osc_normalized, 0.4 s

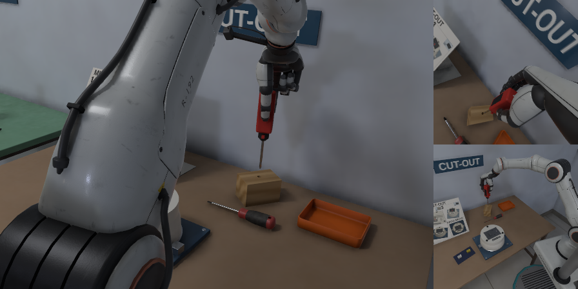R 745 380 266, 1 -1 -100, 81 58 0, 36, tips 22 37 176, 34 94 178, 9 94 178, -14 61 80, -31 59 72. Base. Camera -40 -254 590, 64 66 -39, 73 -68 5

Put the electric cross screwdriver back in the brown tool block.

[0.003, -0.005, -0.143, 0.001, -0.014, -0.013, 0.69, 0.000, 0.000, 0.000, 0.000, 0.000, 0.000, 0.000, 0.000, 0.000, 0.000, 0.000, 0.000, 0.000, 0.000, 0.000, 0.000, 0.000, 0.000]
